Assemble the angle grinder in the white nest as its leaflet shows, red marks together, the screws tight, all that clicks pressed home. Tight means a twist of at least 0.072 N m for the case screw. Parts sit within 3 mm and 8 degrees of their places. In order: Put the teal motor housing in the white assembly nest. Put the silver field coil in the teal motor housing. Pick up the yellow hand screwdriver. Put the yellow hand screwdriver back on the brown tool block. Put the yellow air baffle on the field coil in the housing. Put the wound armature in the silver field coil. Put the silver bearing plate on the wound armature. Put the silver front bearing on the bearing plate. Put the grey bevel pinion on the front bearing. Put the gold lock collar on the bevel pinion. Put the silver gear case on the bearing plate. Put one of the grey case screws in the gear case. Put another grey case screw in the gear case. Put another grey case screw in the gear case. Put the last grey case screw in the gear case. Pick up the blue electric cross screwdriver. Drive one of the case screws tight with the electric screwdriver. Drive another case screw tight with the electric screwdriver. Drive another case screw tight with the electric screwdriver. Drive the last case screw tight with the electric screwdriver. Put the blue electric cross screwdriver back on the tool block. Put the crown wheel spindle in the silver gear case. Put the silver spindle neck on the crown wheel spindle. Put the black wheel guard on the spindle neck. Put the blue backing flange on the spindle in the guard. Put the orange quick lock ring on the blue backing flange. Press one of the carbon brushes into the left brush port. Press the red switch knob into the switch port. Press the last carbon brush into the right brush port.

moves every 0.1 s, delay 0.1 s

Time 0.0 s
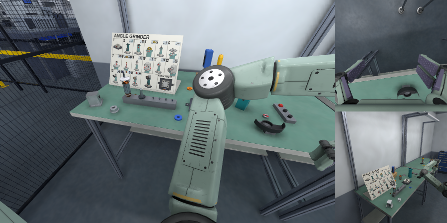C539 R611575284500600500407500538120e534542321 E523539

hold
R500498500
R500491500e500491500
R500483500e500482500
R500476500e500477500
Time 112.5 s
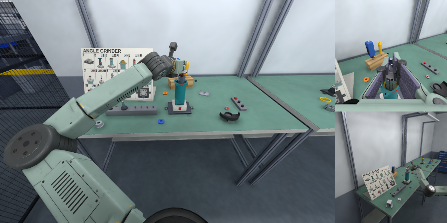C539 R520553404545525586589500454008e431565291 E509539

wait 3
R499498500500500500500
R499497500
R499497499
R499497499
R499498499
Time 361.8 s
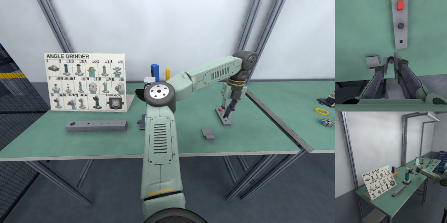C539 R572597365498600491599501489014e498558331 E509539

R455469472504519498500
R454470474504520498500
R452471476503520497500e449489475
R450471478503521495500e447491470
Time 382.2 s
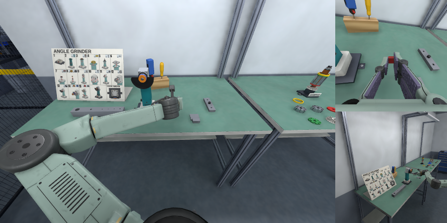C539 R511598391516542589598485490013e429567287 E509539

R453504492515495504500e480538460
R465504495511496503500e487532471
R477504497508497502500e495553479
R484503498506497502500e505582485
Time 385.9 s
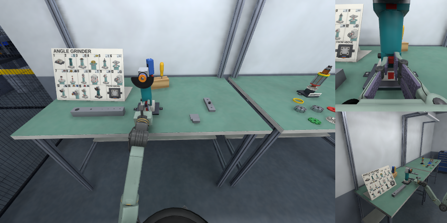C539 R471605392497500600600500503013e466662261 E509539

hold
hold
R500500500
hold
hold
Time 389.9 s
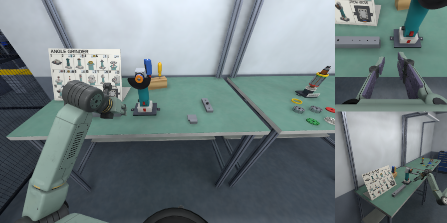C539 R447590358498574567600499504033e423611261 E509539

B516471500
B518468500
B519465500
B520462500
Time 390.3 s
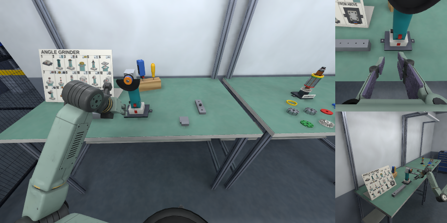C539 R447590358498574567600499504033e425611262 E509539

B521460500
B522459500
B523457500
B523458500
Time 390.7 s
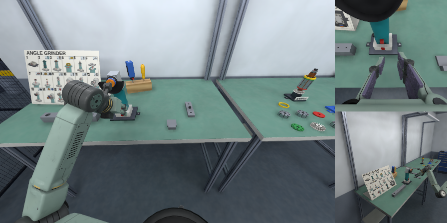C539 R447590358498574567600499504033e423611261 E509539

R500500500 B524456500
B523457500
B522459500
B521461500
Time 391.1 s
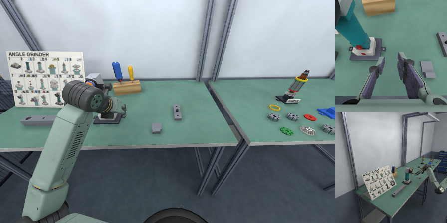C539 R447590358498574567600499504033e422611261 E509539

B520463500
B519465500
B517468500
B515472500
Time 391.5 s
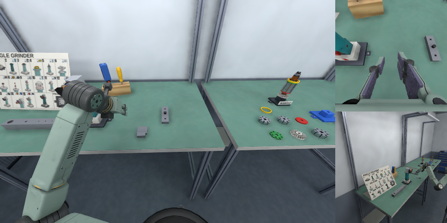C539 R447590358498574567600499504033e422611261 E509539

B513475500
B511480500
B509484500
R499500500 B506489500
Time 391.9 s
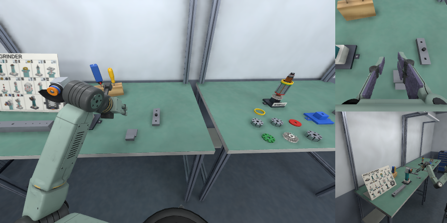C539 R447590358498574567600499504033e422611261 E509539

B503494500
hold
hold
R509504509492500499500e495476509
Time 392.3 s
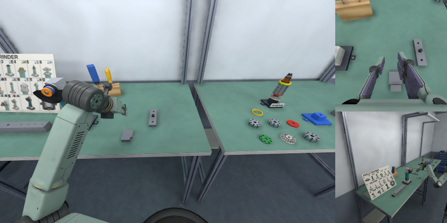C539 R447590358498574567600499504033e422611261 E509539

R521510519484500498500e492451520
R532516527478501497500e496435531
R536519530475502496500e507438545
R539518530472502497500e518438555
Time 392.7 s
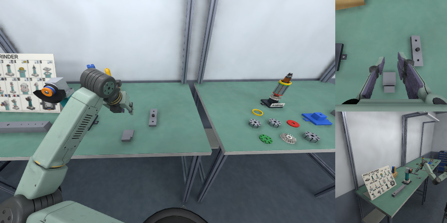C539 R455594365501586551600497504033e420594268 E509539

R540516526471502499500e529440557
R539513521471502501500e539440556
R535514518472500502500e547451553
R528509514477499503500e547464545
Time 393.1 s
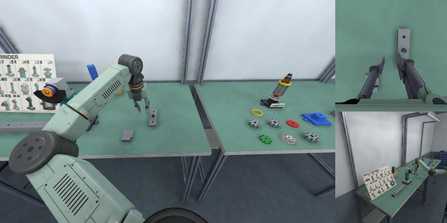C539 R472602377504599509600496503033e432568293 E509539

R522506511482499503500e543481539
R512503506490500502500e526494523
hold
R499500499500500500500
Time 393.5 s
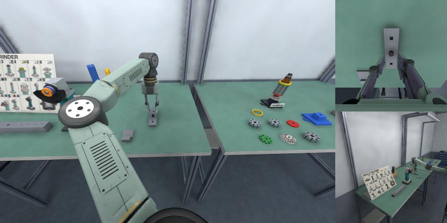C539 R481605382501598482600500504033e449558309 E509539

hold
R501502501
R501510501
R500517500
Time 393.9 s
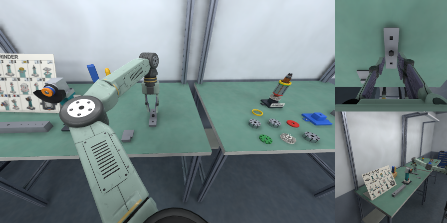C539 R481605382501598481600500504033e449558310 E509539

R500518500
R500515500
R500509500
hold
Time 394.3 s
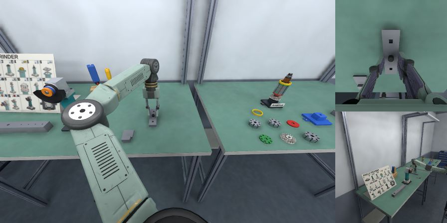C539 R481612382501598482600500504033e448561310 E509539

R500500500
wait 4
R501499500
hold
hold
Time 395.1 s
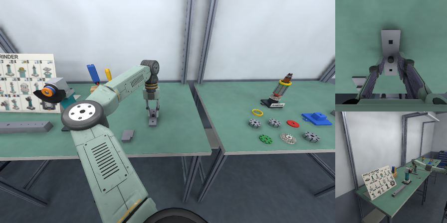C539 R482613382501598482600500504033e448562310 E509539

hold
R499500500
R498501500
hold
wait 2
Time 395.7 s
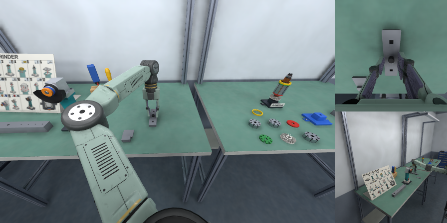C539 R481613382501598482600500504033e448562310 E509539

R500500500501500500467
hold
R500500500500500500500
hold
hold
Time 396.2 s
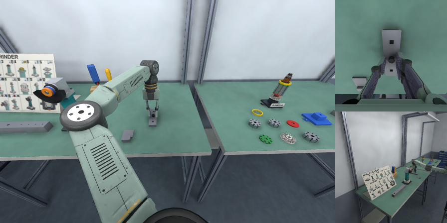C539 R481613382501598482600500504022e447562309 E509539

hold
hold
hold
hold
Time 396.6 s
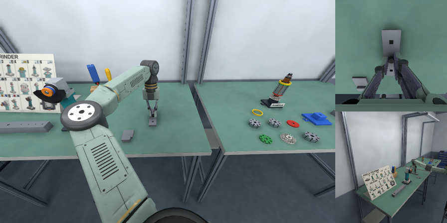C539 R481613382501598482600500504014e447562309 E509539

hold
R500494500
R500484500
R495481500500499503500
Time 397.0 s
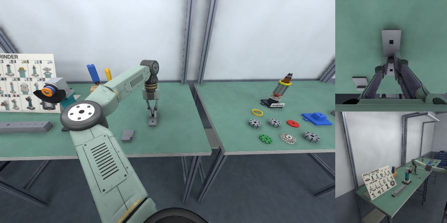C539 R481612382501598482600500504013e448561309 E509539

R485487500501497507500
R474493501502494511500
R466495501502492515500
R459495500503490519500
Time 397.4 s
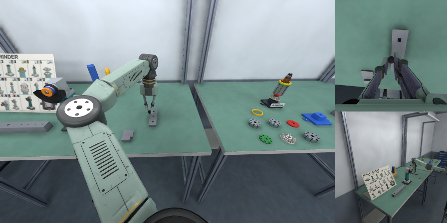C539 R473606382490598483599512511013e448555308 E509539

R454497498505488521500
R451498497507486522500
R451498496508485522500
R453499496510484522500
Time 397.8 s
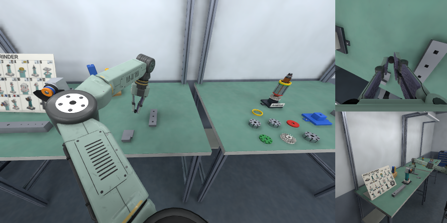C539 R455605381466593486589536528013e447550304 E509539

R456500495511485522500
R460501494512485521500
R461501494514485520500
R464502494516486519500
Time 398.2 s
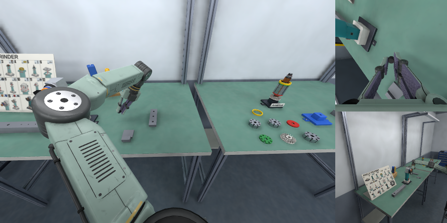C539 R434605378438578488560556557013e445546299 E509539

R467502493517486519500
R471501493517487518500
R473501493518488518500
R476501494519489517500
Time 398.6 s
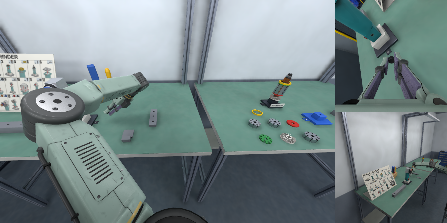C539 R421605375422562491533553578013e443545297 E509539

R477501494520490517500
R478500493521491517500
R481499493521493517500
R482498494522494517500
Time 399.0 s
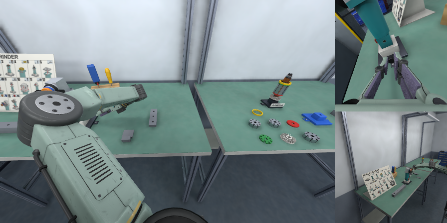C539 R411605372410542493509533594013e442547296 E509539

R483498495522495517500
R482498496518496514500
R479499497510498508500
R481499498504499503500
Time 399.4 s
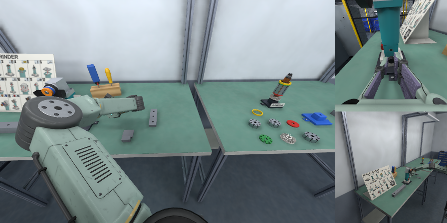C539 R403605370402521496497503600013e440550296 E509539

R491499499
hold
R500500500
hold
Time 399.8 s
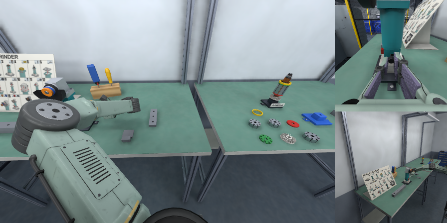C539 R398604369402518496496500600013e439551295 E509539

R500500501
R500499502500500501500
hold
hold
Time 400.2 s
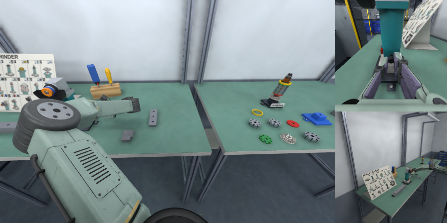C539 R398604370402517496496500600013e439551295 E509539

R498500500
R496500500
R495500500
R494500500
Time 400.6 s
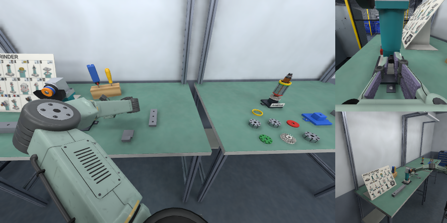C539 R397604370402517496496500600013e439551295 E509539

R494500499
R494500499
R493500500
R492500500
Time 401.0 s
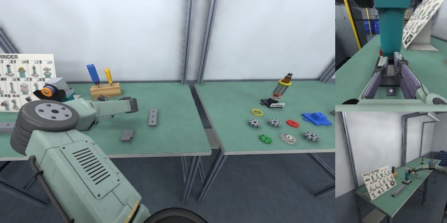C539 R395604370402518496496500600013e438551294 E509539

R491500500
R490500500
R489500500
R489500500
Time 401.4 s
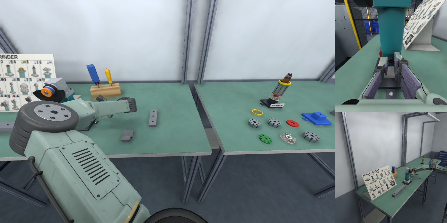C539 R393604370402518496496500600013e438551294 E509539

R487500500
R499501500500500500500
hold
hold
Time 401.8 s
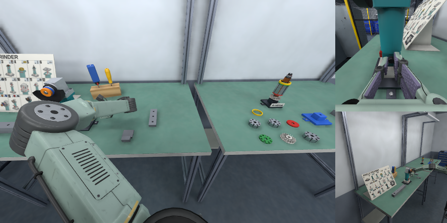C539 R394604370402518496496500600013e438551294 E509539

hold
hold
hold
R500500500500500500500
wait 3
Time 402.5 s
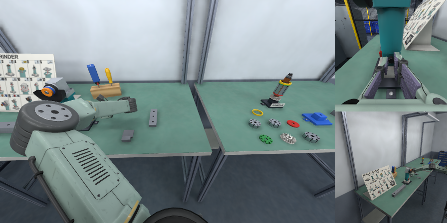C539 R394604370402517496496500600013e438551294 E509539

R500500500500500500528
hold
hold
hold
hold
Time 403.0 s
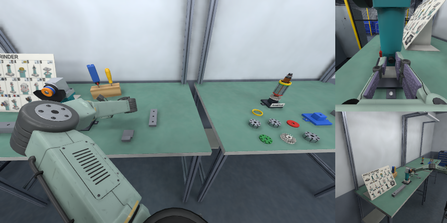C539 R394604370402517496496500600025e438551294 E509539

hold
R502500500
R511498500
R522496500
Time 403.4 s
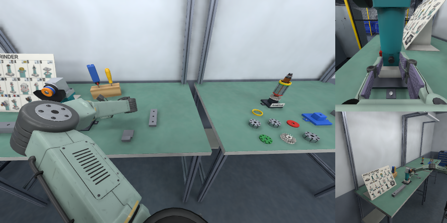C539 R394604370402518496496500600042e438551294 E509539

R527491501
R527486501
R526485500
R523486500
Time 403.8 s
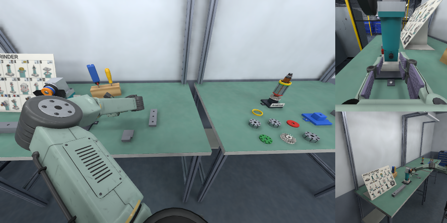C539 R405600370402518496496500600042e441549296 E509539

R514492500
R504497501
hold
R500500500
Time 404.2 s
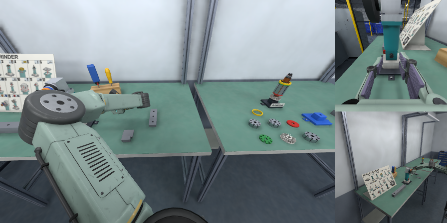C539 R411597370402518496496500600042e443547297 E509539

hold
hold
hold
hold
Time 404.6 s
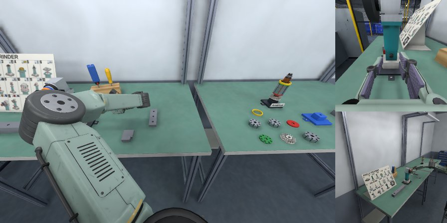C539 R411597370402518496496500600042e443547297 E509539

hold
hold
hold
hold
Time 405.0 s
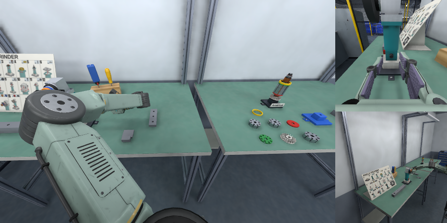C539 R411597370402518496496500600042e443547297 E509539

hold
hold
hold
hold
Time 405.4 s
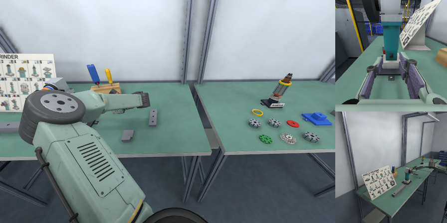C539 R411597370402518496496500600042e443547297 E509539

done
